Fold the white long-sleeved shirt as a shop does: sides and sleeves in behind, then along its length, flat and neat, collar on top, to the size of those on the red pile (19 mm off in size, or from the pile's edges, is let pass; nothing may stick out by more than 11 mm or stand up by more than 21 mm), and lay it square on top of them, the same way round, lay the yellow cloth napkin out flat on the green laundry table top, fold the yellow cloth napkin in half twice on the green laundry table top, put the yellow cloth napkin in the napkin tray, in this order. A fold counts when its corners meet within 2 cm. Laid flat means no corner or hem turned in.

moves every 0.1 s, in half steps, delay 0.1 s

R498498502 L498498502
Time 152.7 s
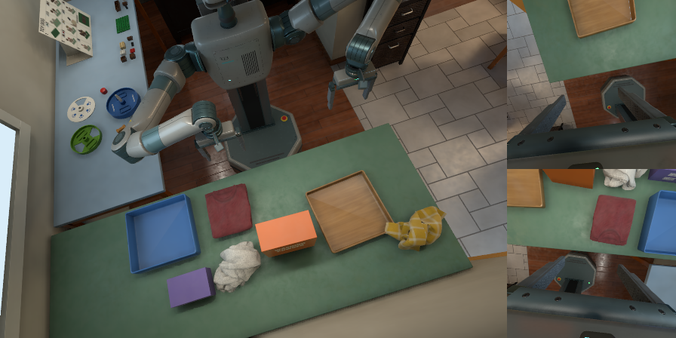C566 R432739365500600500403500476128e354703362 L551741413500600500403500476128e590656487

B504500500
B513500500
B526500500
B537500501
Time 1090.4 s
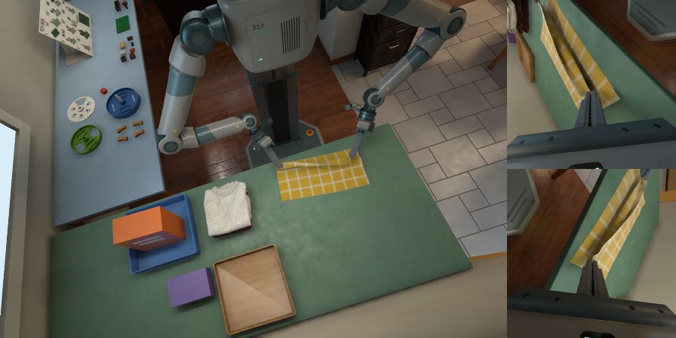C566 R480805375545571446546430446002e373734384 L561806384470571436529571565002e637708467

R496518512 L498514510
R498510508498496498500 L496510508
R498506504
hold
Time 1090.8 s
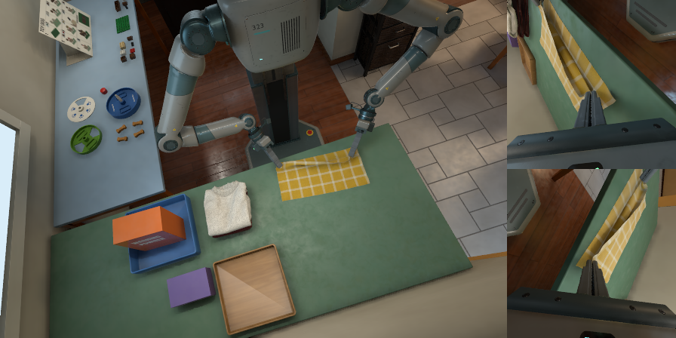C566 R480808377548570447546428448002e372735386 L561809385468569435530572562002e636710470

R498500502
hold
hold
hold
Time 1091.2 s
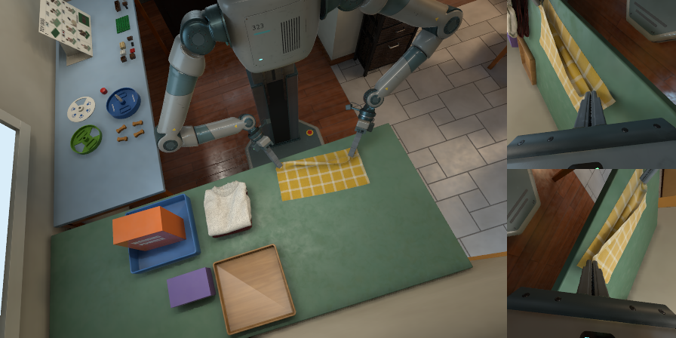C566 R480809377548570447547428448002e371735386 L561809385468569435530572562002e636710470

hold
R502494498500500500515 L498494498500502500511
R504490496500500500522 L496490494500502500522
R506488494 L494488492
R504490494 L494488492
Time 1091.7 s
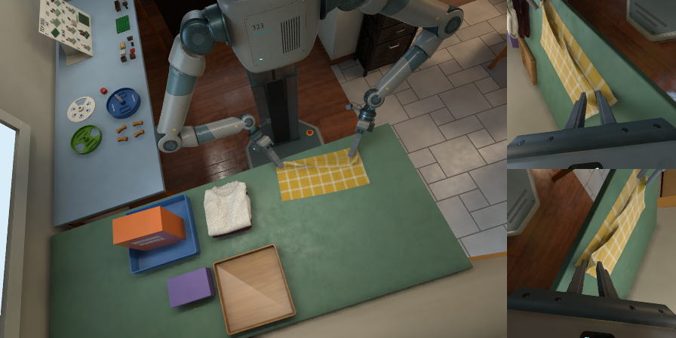C566 R480808377548570447547428448024e372735386 L561808385468569435530572562024e636709469

R500490500 L500490502
R494494510 L505492514
R487496518 L509496524
R485496519 L511494528
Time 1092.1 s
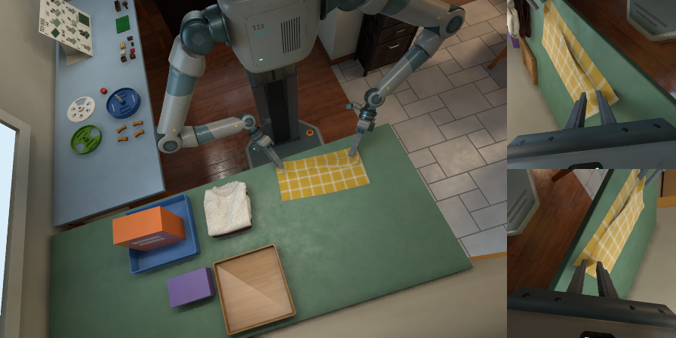C566 R480807377548570447547428448024e372734385 L561807385468569436530572562024e637708469

R485496517e494498506 L511494528
R485498517 L509494526
R485498517 L509496524
R483498519 L509498526
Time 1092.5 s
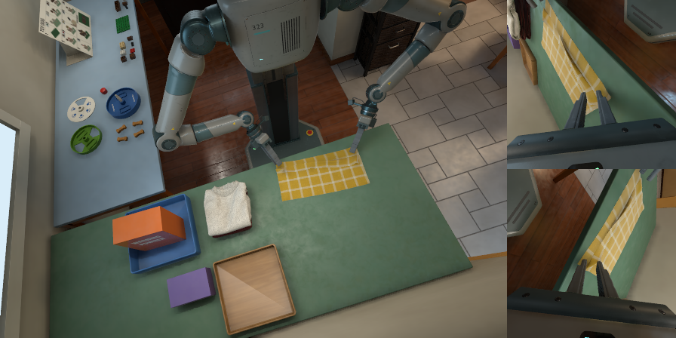C566 R478806380548570447547428448024e370734387 L563806390468569435530572562024e638706473

R483496519 L511496526
R481496519 L511494526
R483494517 L511494524
R483496515 L511496524
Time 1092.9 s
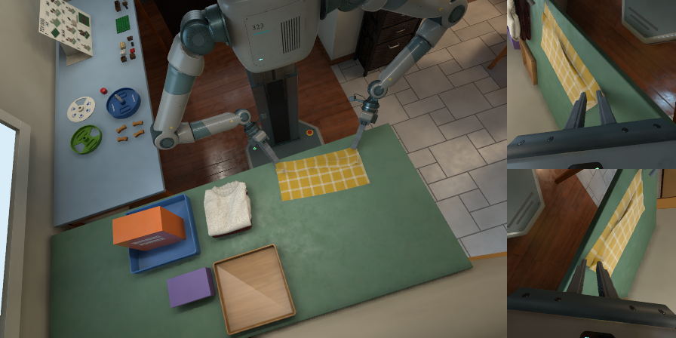C566 R475806383548570447547428448024e368733389 L565805394468569436530572562024e638704476

R488496510
L504498510
hold
hold
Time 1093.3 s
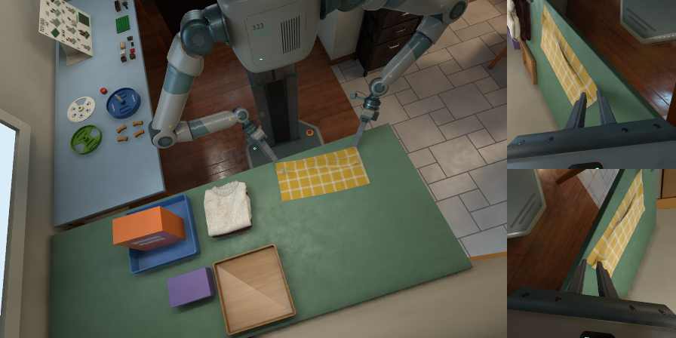C566 R473805384548570447547428448024e366733390 L567805397468569435530572562024e639702478

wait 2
R500492498504504502503 L498490496502496500497
R502484494508506502490 L498480490508494500490
R506472488518512505500 L501468480518488501500
R509464486526516507500e521494461 L503462470528486499500
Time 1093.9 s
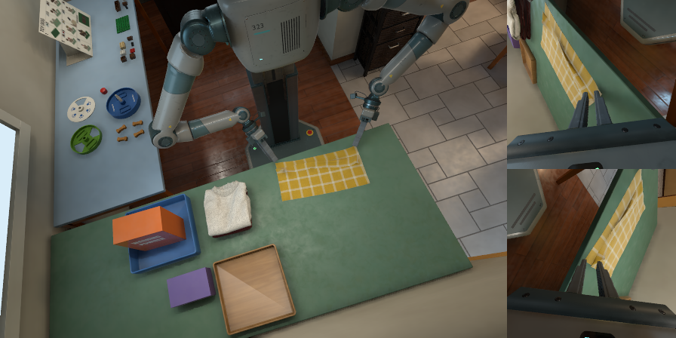C566 R474804384547571447546430446014e366733390 L567804396469570436529571564014e639701477

R509468482532520511500 L503470466534482497500
R509478480534522513496 L501482468536480495496
R509486480534522513500 L497490468538478495500e503504418
R509488480533522515500 L497490468538478495500
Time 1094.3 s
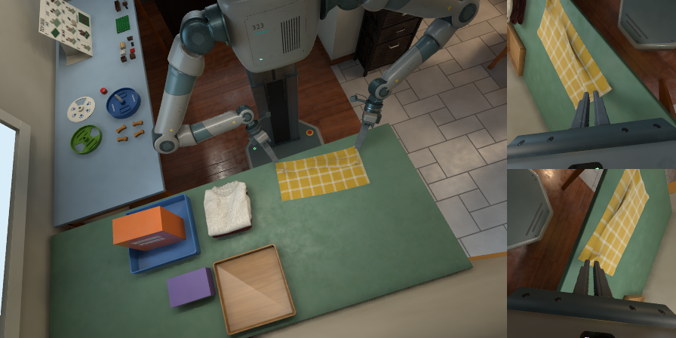C566 R475799380537582456543443430010e371732383 L567799390476581446522558578010e642698466

R509492478533524515500 L495490466538476495500
R511494476533524515497 L495492468538476493497
R513496474533524515500 L493496466536476493504
R513496472533524515500 L495498462536478493500
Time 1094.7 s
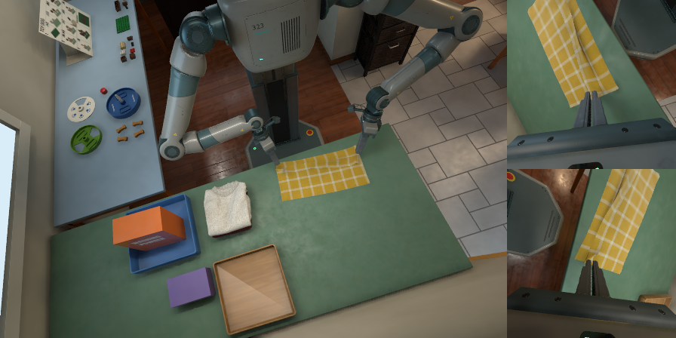C566 R477798376524592469536462415004e379732375 L567798384485592463511539592004e641700452

R513502468533524517500 L498504460536476493500
R511510468531524517495 L500510456534476491495
R513520466529524517500 L502522454532476489500
R511528466525524517500 L502530454531476487500
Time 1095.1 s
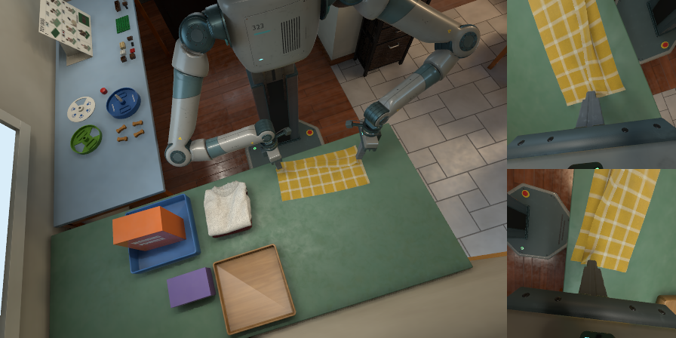C566 R480799371511598486526483405000e388732368 L567799377492598482499518598000e637704436

R509528472519520515500 L501526462524480489500
R505522480514514511500 L501518474516486493500
R502510490508508506500
R500504498 L500502498504496498500
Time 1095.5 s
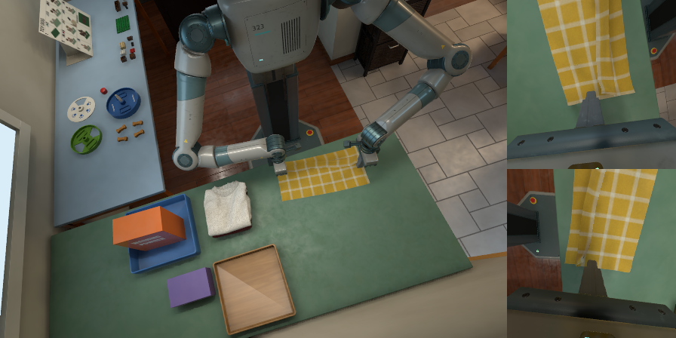C566 R482803365501600498514498401000e396733364 L568804369499600497487503599000e630709423

hold
hold
hold
hold
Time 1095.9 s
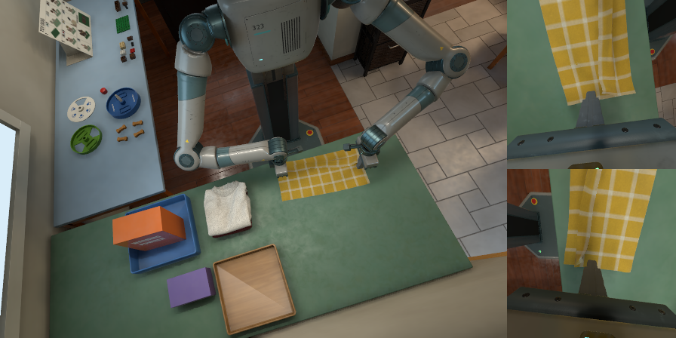C566 R482804365500600500513500401000e397733364 L568804369500600499485501599000e629710422

hold
R500502502 L496502502
R500508502 L494506504500502500500
R500516502 L492516504
R500522502500498500500 L492522506
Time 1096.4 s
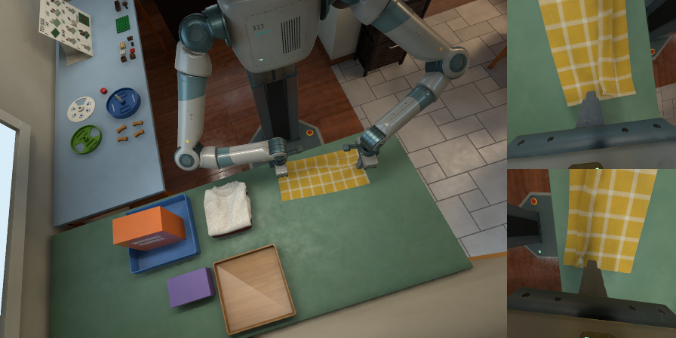C566 R482805365500600500513500401000e397733364 L567805369500600499486501599000e628710422

R498528506 L494526510
R498528510 L495524518
R495520516 L497518524
R495510520 L497510528
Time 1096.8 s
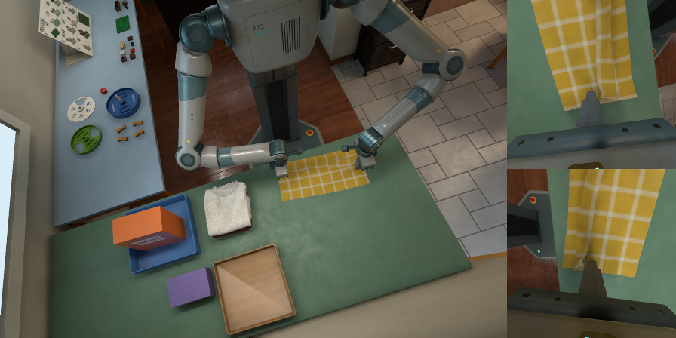C566 R482810366500600500514500401000e397734365 L567810371500600500486500599000e627712423

R495504524 L495504530
R497502526e498502504 L493502534
R497500526 L493500536
R497498524 L493498536
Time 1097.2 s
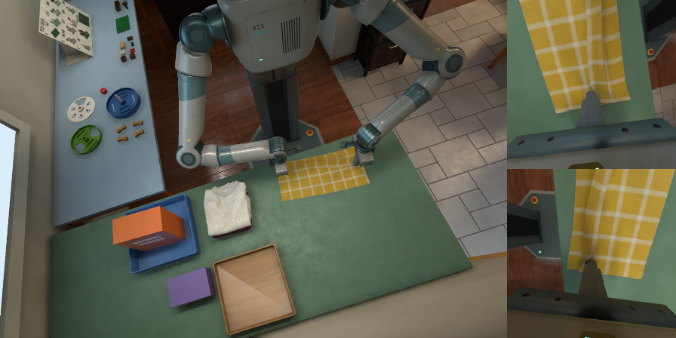C566 R481811370500600500514500401000e397735367 L566811376500600499486501599000e628713425

R495496524 L495496534
R495498522 L495498532
R495498520 L495498526
R497500514 L495498518
